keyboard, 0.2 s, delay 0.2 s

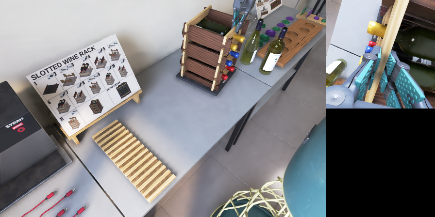R 359 542 964, -2 100 1, -81 -2 59, 11. Base. Camera 1708, 0 77 63, 100 0 0

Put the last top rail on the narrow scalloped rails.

> f5 x11
